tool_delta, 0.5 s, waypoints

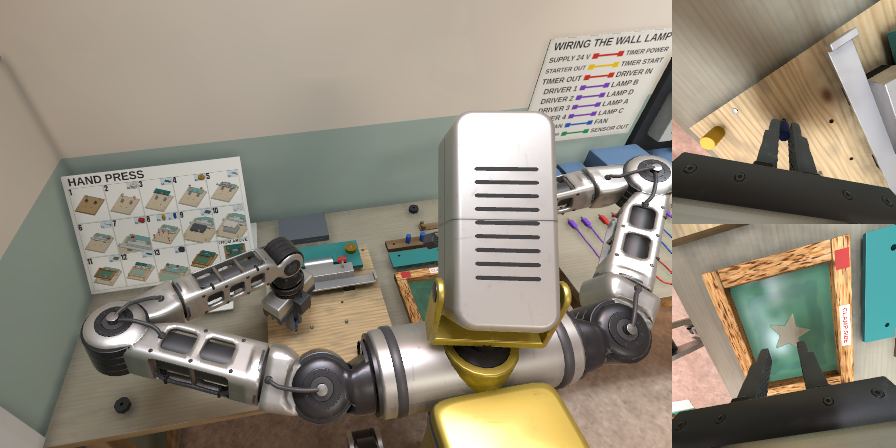R 260 721 568, 0 100 0, -17 0 99, 34. L -114 760 501, 0 100 0, 58 0 81, 13. Base. Camera 814, -2 68 73, 100 3 0

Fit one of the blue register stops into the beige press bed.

R500500500 L500500510500500500494 B500500500
